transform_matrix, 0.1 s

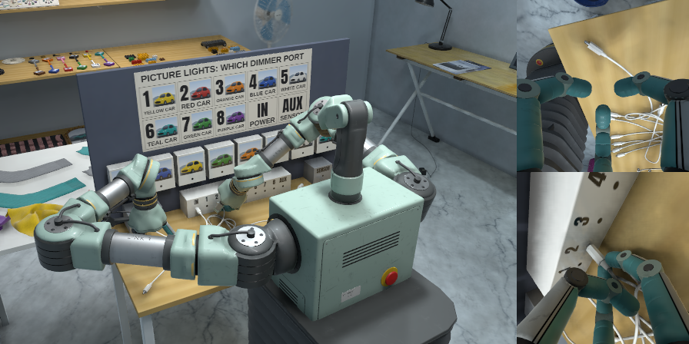R 625 -11 37, 64 7 -76, -77 13 -63, 16, tips 0 27 98, 7 7 147, -7 7 147. L 406 304 108, 0 0 -100, 97 26 0, 28, tips 0 22 133, 19 -11 132, -19 -11 132. Base. Camera -667 623 924, 76 -45 -47, -51 -86 0
right matrix: -0.055 -0.765 0.641 0.625 -0.989 0.130 0.071 -0.011 -0.138 -0.630 -0.764 0.037; gripper: 0.016; thumb: 0.000 0.027 0.098; index: 0.007 0.007 0.147; middle: -0.007 0.007 0.147
left matrix: -0.258 0.966 0.000 0.406 0.966 0.258 0.003 0.304 0.002 0.001 -1.000 0.108; gripper: 0.028; thumb: 0.000 0.022 0.133; index: 0.019 -0.011 0.132; middle: -0.019 -0.011 0.132
base: 0.000 0.000 0.000

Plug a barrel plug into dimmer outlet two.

right matrix: -0.057 -0.761 0.646 0.630 -0.989 0.132 0.069 -0.013 -0.138 -0.635 -0.760 0.038; gripper: 0.001; thumb: 0.000 0.027 0.100; index: 0.005 -0.004 0.144; middle: -0.008 -0.003 0.147
left matrix: -0.258 0.966 0.000 0.407 0.966 0.258 0.003 0.304 0.003 0.001 -1.000 0.108; thumb: 0.000 0.023 0.133; middle: -0.018 -0.011 0.132
